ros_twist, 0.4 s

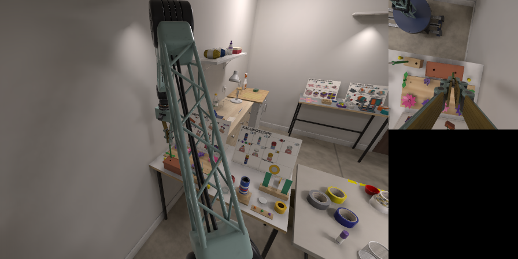R 639 -565 261, 0 0 -100, 100 2 0, 6. Base. Camera 27 132 884, 44 -74 -51, -86 -51 0

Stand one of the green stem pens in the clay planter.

twist: {linear: {x: 0.000, y: 0.000, z: 0.000}, angular: {x: 0.00, y: 0.00, z: 0.00}}
gripper: {position: 0.000}
cmd_vel: {linear: {x: 0.072, y: 0.000}, angular: {z: -0.001}}
